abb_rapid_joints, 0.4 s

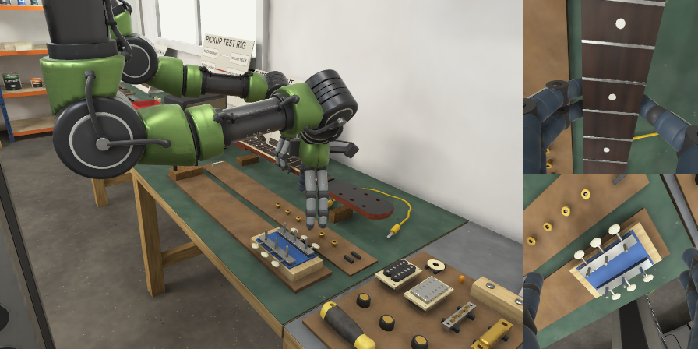R joints 7 -7 104 37 -83 111, 452 -196 142, 0 0 -100, -45 -89 0, 126, tips 0 -75 146, 12 74 147, -12 74 147. L joints -17 18 65 -18 -46 -151, 619 81 85, 0 0 -100, 100 6 0, 39, tips 0 29 145, 12 -28 146, -12 -27 146. Torso joints 842. Base. Camera 13 -708 505, 49 77 -42, 85 -53 2
T_ROB_R: MoveAbsJ [6.5,-6.5,104.4,37.4,-83.3,110.8], vmax, fine, tool0;
T_ROB_R: g_MoveTo 126.1;
T_ROB_R: Set_thumb [0.0,-74.9,145.6];
T_ROB_R: Set_index [11.5,73.7,146.7];
T_ROB_R: Set_middle [-11.5,73.7,146.7];
T_ROB_L: MoveAbsJ [-17.1,18.0,64.8,-18.4,-45.8,-150.8], vmax, fine, tool0;
T_ROB_L: g_MoveTo 39.2;
T_ROB_L: Set_thumb [0.0,28.9,144.6];
T_ROB_L: Set_index [11.5,-27.6,146.3];
T_ROB_L: Set_middle [-11.5,-27.2,146.5];
Set_torso [842.2];
Set_base [0.0,0.0,0.0];

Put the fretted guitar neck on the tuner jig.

T_ROB_R: Set_thumb [0.0,-74.8,145.6];
T_ROB_R: Set_index [11.5,73.6,146.8];
T_ROB_R: Set_middle [-11.5,73.6,146.8];
T_ROB_L: MoveAbsJ [-21.0,4.7,85.7,-19.1,-54.3,-149.4], vmax, fine, tool0;
T_ROB_L: g_MoveTo 24.6;
T_ROB_L: Set_thumb [0.0,2.4,134.8];
T_ROB_L: Set_index [11.5,-7.4,139.4];
T_ROB_L: Set_middle [-11.5,-6.0,139.5];
